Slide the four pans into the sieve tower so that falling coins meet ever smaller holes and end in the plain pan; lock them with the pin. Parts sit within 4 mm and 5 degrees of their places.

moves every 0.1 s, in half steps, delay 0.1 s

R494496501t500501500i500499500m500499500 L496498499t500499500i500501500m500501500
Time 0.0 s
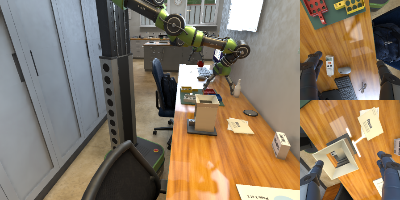C524 R594585471500600500585500447126t500425646i512574647m488574647e529501482 L616585678500600500415500553126t500575645i512426647m488426647e556531625

R503496490499500492500t500509500i500491500m500491500 L496504484502504498500t500491500i500509500m500509500
R519496471495498480500t500512500i500488500m500488500 L495512464505508493500t500488500i500512500m500512500
R533492445489496463500t500511500i500489500m500489500 L496522434505514491500t500489500i500511500m500511500
R544484420485496445500t500510499i500490499m500490499 L494532406505520493500t500489500i500511500m500511500
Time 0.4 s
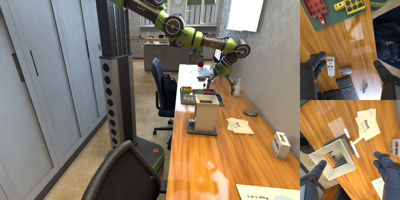C524 R596584468505600499585495448111t500435646i512563647m488563647e528502481 L616586676502600501416501555112t500565646i512436647m488436647e555532624

R535476397478496436500t500511500i500489500m500489500 L494538390502526498500t500489500i500511500m500511500
R513470379473498431500t500511500i500489500m500489500 L493542382500532500500t500489500i500511500m500511500
R476476376467500434500t500512500i500488500m500488500 L495544382500536500500t500489500i500511500m500511500
R428500392466502442500t500511500i500489500m500489500 L495546382500542498500t500489500i500511500m500511500
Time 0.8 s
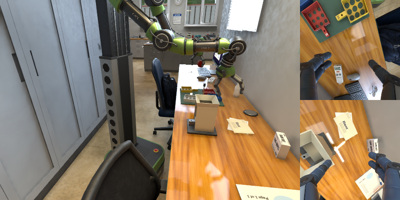C524 R602581452538592488579461452086t500448646i512551647m488551647e516518479 L616592658503600502425501566087t500553646i512449647m488449647e548539614

R387530420468502452500t500511500i500489500m500489500 L493546382501544496500t500489500i500511500m500511500
R361558453471500465500t500511500i500488500m500488500 L493544384501548494500t500489500i500511500m500511500
R348572481477498475500t500512500i500488500m500488500 L492544388501548492500t500489500i500512500m500512500
R345574506480496484500t500502500i500499500m500499500 L494542390501548492500t500495500i500503500m500503500
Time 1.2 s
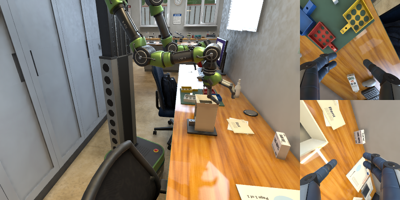C524 R587586439559576474565436460059t500461646i512537647m488537647e491538482 L615600640506600502443501582061t500539646i512462647m488462647e539544605

R344566526484496488500t500511498i500491499m500491499 L494544392501548492500t500489498i500508499m500508499
R345552546489494491500t500505500i500495500m500495500 L494544392501550492500t500495500i500505500m500505500
R345534562491494493500t500512497i500490498m500490498 L494544390499550492500t500489498i500509499m500509499
R346514576493492495500t500500501i500499500m500499500 L494546388499550492500t500500501i500501500m500501500
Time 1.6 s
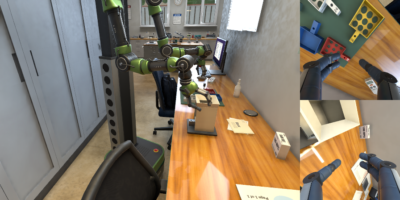C524 R562596443565570470562428468042t500470645i512530647m488530647e464549494 L615607623510599501468502595043t500530645i512469647m488469647e530547599

R347498582493492495500 L495548386499548490500t500501500i500501500m500501500
R350482586496490497500t500496501i500502501m500502501 L495552382497548490500i500499500m500499500
R354472585496490497500 L495554380497546492500
R356462587496490499500 L495554382497542492500
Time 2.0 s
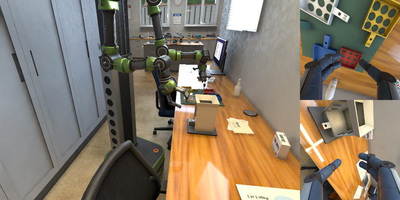C524 R538595456568567471561426473042t500470646i512529647m488529647e439550507 L615615604514599497494504600041t500530645i512471646m488471646e523549595

R360458585496490499500 L494554390497536494500
R363454580496490499500 L496550404498526496500
R374454573496492501500 L496546422498516496500
R387458563498492500500 L499538442
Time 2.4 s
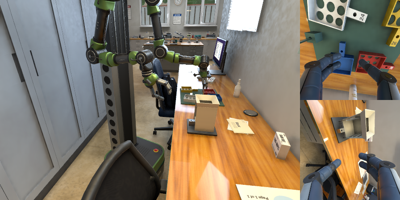C524 R516589469570566473562425478042t500470645i512529647m488529647e415542520 L614624587516599494513504599042t500530645i512471646m488471646e521549593

R406462552498494500500 L497532460
R427470542498494500500
R447476529
R468486518
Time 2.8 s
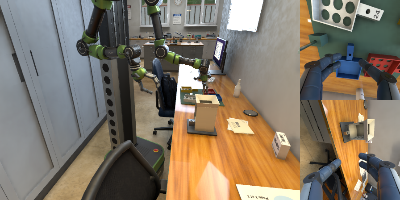C524 R502583477571566474563425481042t500470645i512529647m488529647e399532530 L614628581517598493515505599042t500530645i512471646m488471646e523549591

hold
hold
hold
hold
L500520500
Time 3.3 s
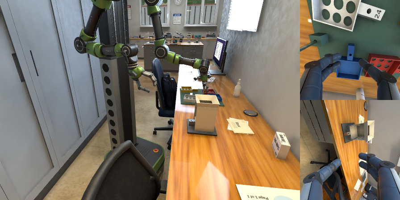C524 R499582479571566475563425482042t500470645i512529647m488529647e395528532 L614629580517598492515505599042t500530645i512471646m488471646e523549591

L500540500
L500556500
L500558500
L500552500
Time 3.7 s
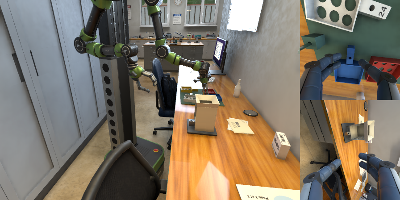C524 R499582479571566475563425482042t500470645i512529647m488529647e395528532 L614635580517598492515505599042t500530645i512471646m488471646e525548591

L500540500
L500524500
hold
hold
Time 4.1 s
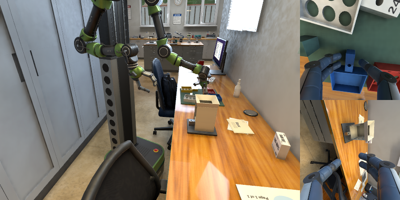C524 R499582479571566475563425482042t500470645i512529647m488529647e395528532 L615641580517598492515505599042t500530645i512471646m488471646e528548590

L498500500
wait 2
Lt500496500i500505500m500505500
hold
Lt500496500
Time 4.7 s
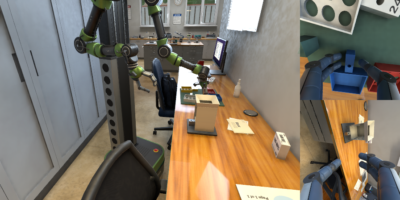C524 R499582479571566475563425482042t500470645i512529647m488529647e395528532 L614641580517598492515505599038t500528645i512473646m488473646e528548589

Lt500496500i500504500m500504500
Lt500496500i500504500m500504500
Lt500496500i500504500m500504500
Lt500496500i500504500m500504500
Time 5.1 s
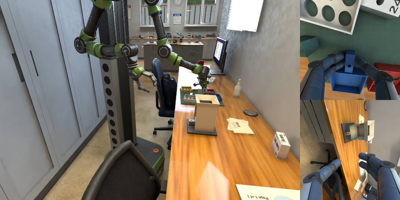C524 R499582479571566475563425482042t500470645i512529647m488529647e395528532 L614641580517598492515505599028t500523645i512478646m488478646e528548589

Lt500496500i500504500m500504500
Lt500496500i500504500m500504500
Lt500496500i500504500m500504500
Lt500496500i500504500m500504500
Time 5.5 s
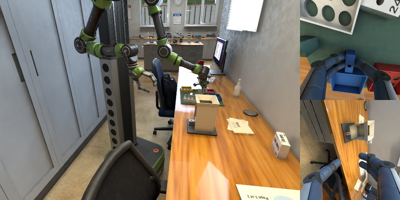C524 R499582479571566475563425482042t500470645i512529647m488529647e395528532 L614641580517598492515505599019t500519645i512482646m488482646e528548589

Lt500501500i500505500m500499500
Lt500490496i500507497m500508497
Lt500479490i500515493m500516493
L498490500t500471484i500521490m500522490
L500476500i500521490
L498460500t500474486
